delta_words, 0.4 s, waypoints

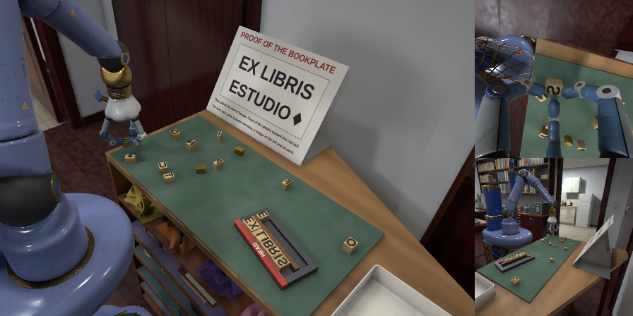R -284 588 801, 0 100 0, 88 0 48, 22, tips 0 -23 132, 16 13 132, -12 7 128. Base. Camera 642, 2 62 78, 100 -4 0

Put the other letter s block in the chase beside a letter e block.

R right 71 up 25 near 50 cw 5 close 15t500505497i496493497m500500500 B500500500
